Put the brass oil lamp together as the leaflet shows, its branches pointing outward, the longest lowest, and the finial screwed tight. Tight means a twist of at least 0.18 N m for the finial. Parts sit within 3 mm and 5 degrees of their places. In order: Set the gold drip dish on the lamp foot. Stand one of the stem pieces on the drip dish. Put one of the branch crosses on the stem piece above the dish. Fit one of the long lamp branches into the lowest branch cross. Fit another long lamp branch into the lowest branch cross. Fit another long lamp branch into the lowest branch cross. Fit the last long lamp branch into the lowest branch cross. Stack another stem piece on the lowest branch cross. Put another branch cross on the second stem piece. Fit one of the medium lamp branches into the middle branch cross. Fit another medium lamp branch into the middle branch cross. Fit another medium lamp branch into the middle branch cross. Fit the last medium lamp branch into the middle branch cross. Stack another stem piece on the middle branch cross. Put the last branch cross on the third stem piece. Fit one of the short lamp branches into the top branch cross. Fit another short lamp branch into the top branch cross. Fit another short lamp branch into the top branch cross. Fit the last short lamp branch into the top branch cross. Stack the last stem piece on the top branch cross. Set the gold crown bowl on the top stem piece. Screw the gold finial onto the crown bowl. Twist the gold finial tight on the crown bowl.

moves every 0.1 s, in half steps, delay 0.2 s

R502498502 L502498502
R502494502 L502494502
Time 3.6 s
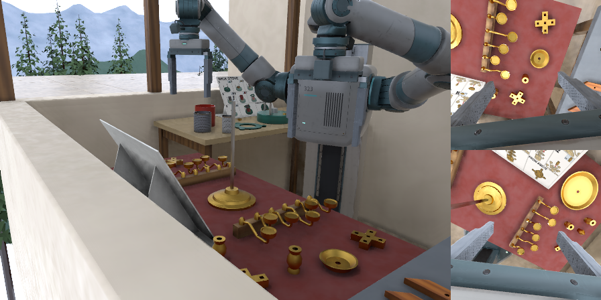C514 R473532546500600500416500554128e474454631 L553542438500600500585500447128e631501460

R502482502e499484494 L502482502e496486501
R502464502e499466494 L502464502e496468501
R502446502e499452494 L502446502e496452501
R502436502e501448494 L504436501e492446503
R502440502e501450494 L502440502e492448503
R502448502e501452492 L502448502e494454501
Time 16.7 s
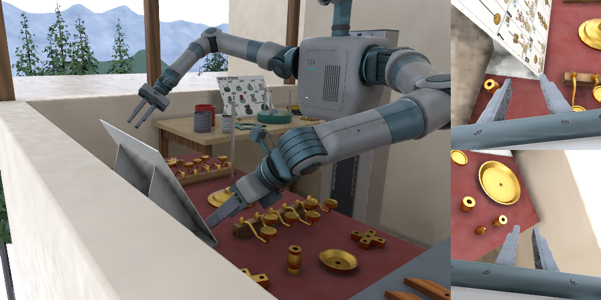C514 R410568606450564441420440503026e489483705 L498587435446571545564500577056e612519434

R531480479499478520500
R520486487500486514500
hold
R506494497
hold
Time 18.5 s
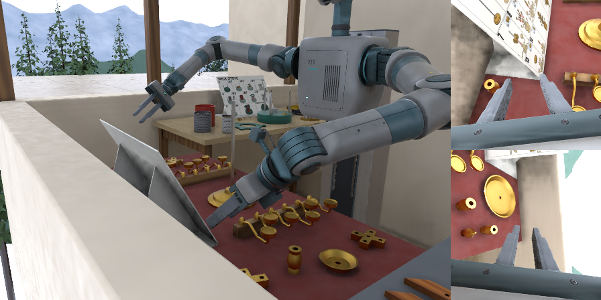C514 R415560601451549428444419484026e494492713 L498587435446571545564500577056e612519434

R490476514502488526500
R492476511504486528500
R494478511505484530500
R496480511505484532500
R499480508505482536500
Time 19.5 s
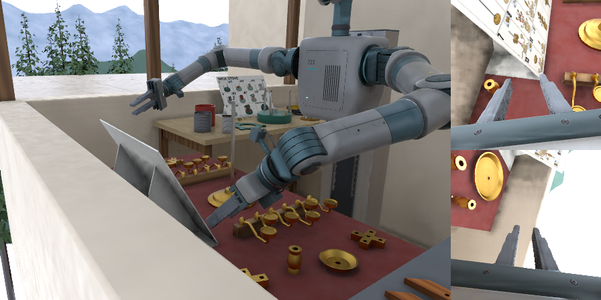C514 R411553604451530418493405470026e499504718 L498587435446571545564500577056e612519434

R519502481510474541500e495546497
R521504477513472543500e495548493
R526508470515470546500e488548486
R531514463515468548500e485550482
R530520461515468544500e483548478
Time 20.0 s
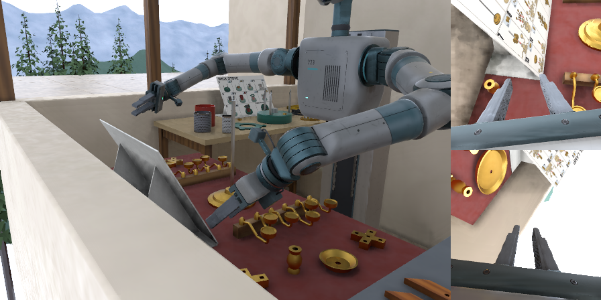C514 R413553601458523412524410464026e499511718 L498587435446572545564500577056e612520434

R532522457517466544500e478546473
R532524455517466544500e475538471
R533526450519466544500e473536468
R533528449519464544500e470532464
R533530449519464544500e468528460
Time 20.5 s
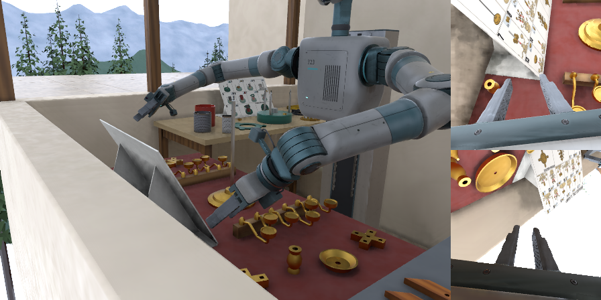C514 R419558591474522406564431466026e495521713 L498587435446572545564500577056e612519434

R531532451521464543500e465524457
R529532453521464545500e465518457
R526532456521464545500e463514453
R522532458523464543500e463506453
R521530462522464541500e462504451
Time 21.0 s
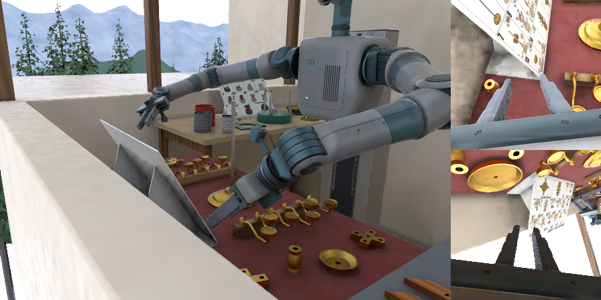C514 R426566579493532405593466482026e487527703 L498587435446572545564500577056e612520434

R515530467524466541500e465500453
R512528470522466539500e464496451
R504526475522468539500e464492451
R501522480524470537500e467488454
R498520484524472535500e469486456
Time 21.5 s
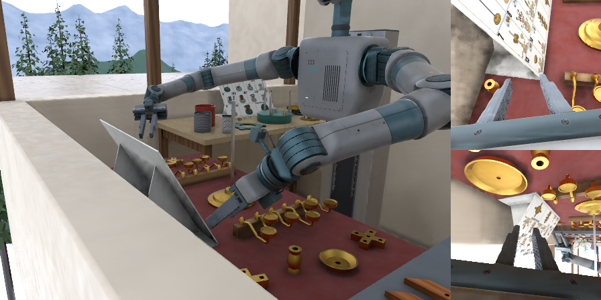C514 R430573571506548412600500507026e479526693 L498587435446572545564500577056e612519434

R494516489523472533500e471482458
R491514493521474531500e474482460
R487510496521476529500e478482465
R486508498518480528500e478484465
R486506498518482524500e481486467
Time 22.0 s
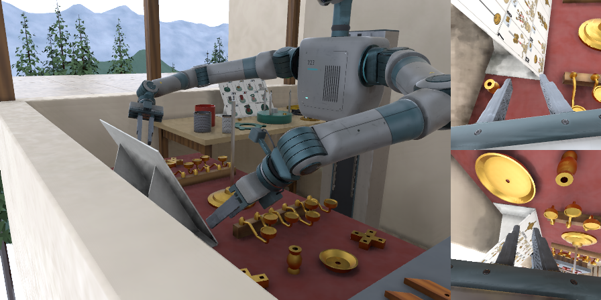C514 R428578568510563423594521528026e474523687 L498587435446572545564500577056e613519434

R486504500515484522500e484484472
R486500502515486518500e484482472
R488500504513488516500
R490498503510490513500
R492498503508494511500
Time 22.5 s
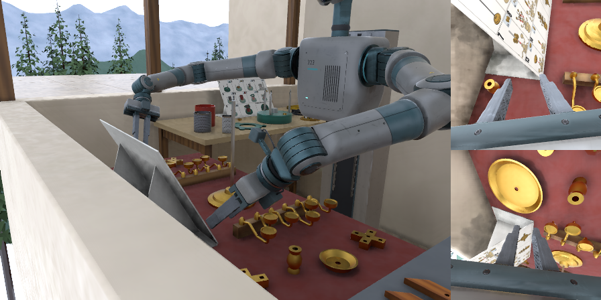C514 R425579567507573433583533545026e471519681 L498587435446571545564500577056e613520434

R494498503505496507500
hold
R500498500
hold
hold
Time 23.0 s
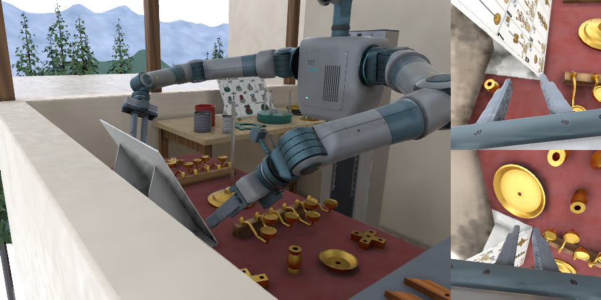C514 R423580568505578437578536551026e470518679 L498587435446571545564500577056e613519434

hold
R500504502507494503500 L498508498
R497510505511486504500 L493518497500500502500
R493518507515478508500 L494526499
R489526510520474511500 L498526498
R489528510522470513500 L502516500
